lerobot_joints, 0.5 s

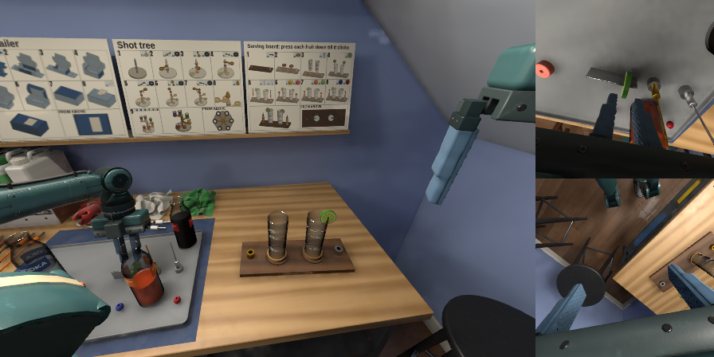R joints 120 29 -71 100 -55 115 -97, 338 -101 406, 0 0 -100, 0 100 0, 110. L joints 75 98 -85 99 99 -91 -144, 278 521 82, -21 -15 -97, 59 -81 0, 21. Torso joints 436. Base. Head 26 29. Camera 111 40 511, 79 38 -48, 43 -90 0
{"right_j1.pos": 119.9, "right_j2.pos": 29.3, "right_j3.pos": -71.3, "right_j4.pos": 99.9, "right_j5.pos": -55.2, "right_j6.pos": 115.1, "right_j7.pos": -96.8, "right_grip.pos": 100, "left_j1.pos": 74.6, "left_j2.pos": 98.2, "left_j3.pos": -85.4, "left_j4.pos": 99.5, "left_j5.pos": 99.2, "left_j6.pos": -91.4, "left_j7.pos": -143.5, "left_grip.pos": 19, "t1.pos": 435.8, "forward.pos": 0.0, "left.pos": 0.0, "turn_left.pos": 0.0, "pan.pos": 25.8, "tilt.pos": 28.6}

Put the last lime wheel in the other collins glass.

{"right_j1.pos": 119.9, "right_j2.pos": 29.2, "right_j3.pos": -71.2, "right_j4.pos": 99.8, "right_j5.pos": -55.2, "right_j6.pos": 115.2, "right_j7.pos": -96.8, "right_grip.pos": 100, "left_j1.pos": 77.0, "left_j2.pos": 98.2, "left_j3.pos": -90.7, "left_j4.pos": 99.8, "left_j5.pos": 98.4, "left_j6.pos": -88.3, "left_j7.pos": -143.6, "left_grip.pos": 19, "t1.pos": 435.3, "forward.pos": 0.0, "left.pos": 0.0, "turn_left.pos": 0.0, "pan.pos": 25.8, "tilt.pos": 28.6}
